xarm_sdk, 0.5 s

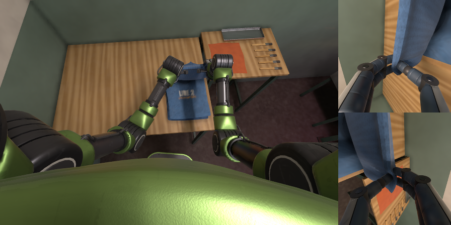R 673 -174 233, 78 12 -61, 60 10 79, 0, tips 0 -11 144, 12 4 148, -12 5 147. L 637 38 233, 78 13 -61, -60 -10 -79, 0, tips 0 12 145, 12 -5 148, -12 -6 147. Base. Camera 89 3 980, 35 3 -94, 7 -100 0
right.set_servo_cartesian([672.9, -173.9, 233.3, 127.5, 0.2, 99.2])
right.set_gripper_position(0)
right.move_thumb(0.0, -11.4, 144.4)
right.move_index(11.5, 4.4, 147.8)
right.move_middle(-11.5, 5.4, 147.1)
left.set_servo_cartesian([637.1, 38.2, 233.2, -127.6, 0.2, -80.7])
left.set_gripper_position(0)
left.move_thumb(0.0, 11.7, 144.9)
left.move_index(11.5, -5.5, 147.7)
left.move_middle(-11.5, -5.6, 147.1)
base.move(0.0, 0.0, 0.0)

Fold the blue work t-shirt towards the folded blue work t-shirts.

right.set_servo_cartesian([656.5, -177.3, 220.2, 127.5, 0.3, 99.2])
right.move_thumb(0.0, 13.4, 130.4)
right.move_index(11.5, -19.0, 134.9)
right.move_middle(-11.5, -15.4, 135.5)
left.set_servo_cartesian([621.3, 36.3, 220.5, -127.6, 0.2, -80.7])
left.move_thumb(0.0, -14.9, 130.1)
left.move_index(11.5, 18.0, 134.9)
left.move_middle(-11.5, 16.2, 134.8)
base.move(0.1, 0.1, 0.0)
